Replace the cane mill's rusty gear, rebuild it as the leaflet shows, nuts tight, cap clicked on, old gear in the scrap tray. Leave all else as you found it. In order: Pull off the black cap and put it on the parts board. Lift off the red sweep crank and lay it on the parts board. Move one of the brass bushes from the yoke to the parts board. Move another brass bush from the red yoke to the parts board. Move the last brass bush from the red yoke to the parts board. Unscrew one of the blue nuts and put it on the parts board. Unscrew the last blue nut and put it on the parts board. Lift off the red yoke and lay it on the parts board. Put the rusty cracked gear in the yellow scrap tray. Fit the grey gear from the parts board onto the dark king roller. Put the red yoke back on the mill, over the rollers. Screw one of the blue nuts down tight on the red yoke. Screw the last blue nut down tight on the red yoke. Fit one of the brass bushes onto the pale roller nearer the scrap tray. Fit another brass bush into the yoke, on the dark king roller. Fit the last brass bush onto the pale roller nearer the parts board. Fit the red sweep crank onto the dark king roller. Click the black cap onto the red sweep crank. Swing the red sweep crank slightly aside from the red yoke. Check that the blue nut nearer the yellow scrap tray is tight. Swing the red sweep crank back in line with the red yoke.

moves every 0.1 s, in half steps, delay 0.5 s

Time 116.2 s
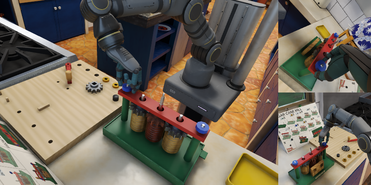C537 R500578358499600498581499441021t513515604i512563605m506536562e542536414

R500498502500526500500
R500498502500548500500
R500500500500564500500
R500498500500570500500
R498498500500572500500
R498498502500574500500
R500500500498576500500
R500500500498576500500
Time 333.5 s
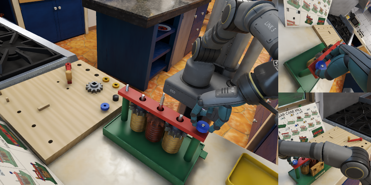C537 R545577324500600501408499538014t513520604i512557605m506538553e578533395

R498498502500462500500
R498498502500462500500
R498498500500462498500
R498498500500462498500
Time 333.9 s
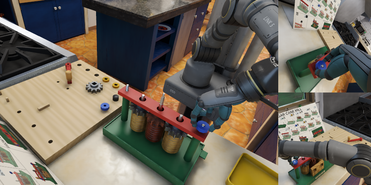C537 R546577324499600501402499522014t514520604i512557605m506538553e579529399

R498498500500462500500
R500498502498462500500
R500498502498462500500
R498498500500462500500
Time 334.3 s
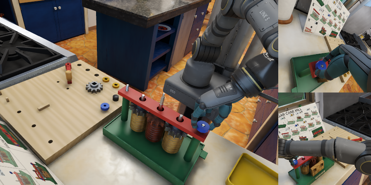C537 R546577324499600501400499498014t514520604i512556605m506538553e579525405

R498498500500462500500t499511498
R498498500500462500500
R498498502500462500500
R498498502500462500500
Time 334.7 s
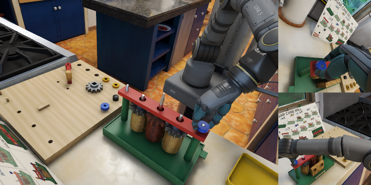C537 R546577324499600501403499475014t514520604i512556605m506538553e578522411

R500498502500470500500
hold
hold
hold
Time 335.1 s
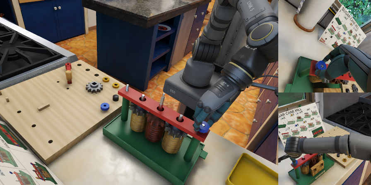C537 R546577324499600501412499453015t513520605i512556605m506538553e578519416

R498498502500494498500
R498498502500468498500
R500500502500438498500
R500498502498418500500
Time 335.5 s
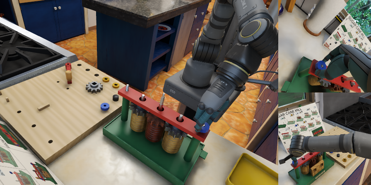C537 R546577324499600501420499440014t514520605i512556605m506538553e577518419

R498498500498420500500
R498498500498428500500
R498498500500434500500
R498498502500434500500
